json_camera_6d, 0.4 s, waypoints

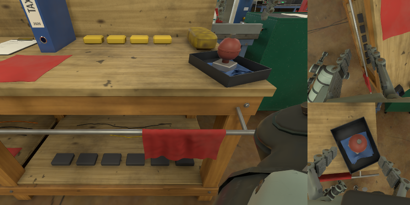R 268 -262 468, 11 51 85, 97 14 -22, 108. L -484 -97 242, 0 57 82, 1 -82 57, 44. Camera 1107, 0 -82 -57
{"right": {"position": [0.268, -0.262, 0.468], "rotation": [0.232, -0.850, 0.474, 0.966, 0.143, -0.215], "gripper": 0.108}, "left": {"position": [-0.484, -0.097, 0.242], "rotation": [-1.000, -0.009, 0.005, 0.010, -0.822, 0.570], "gripper": 0.044}}

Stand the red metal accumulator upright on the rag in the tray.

{"right": {"position": [0.265, -0.275, 0.450], "rotation": [0.230, -0.851, 0.472, 0.967, 0.145, -0.211], "gripper": 0.108}, "left": {"position": [-0.484, -0.097, 0.242], "rotation": [-1.000, -0.008, 0.005, 0.010, -0.822, 0.570], "gripper": 0.044}}
